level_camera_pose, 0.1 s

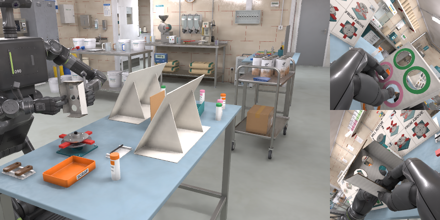R -481 352 1318, 48 1 88, 88 0 -48, 0, tips 15 42 123, 23 51 125, 6 53 125, -10 43 56, -22 42 51. L -420 352 1329, -42 -1 -91, -91 7 42, 9, tips 15 -30 125, 15 -63 126, 6 -43 74, -10 -40 66, -21 -39 59. Base. Camera 1380, 0 30 95, 100 1 0
R380588580548501588588500452000t500500500i500500500m500500500r500500500l500500500 L395588582458499409409507542009t500500500i500500500m500500500r500500500l500500500 B500500500

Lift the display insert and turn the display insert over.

Rt507538476i494477487m499479486 L395588582458499409409507542005t500495500i500505500l500500499
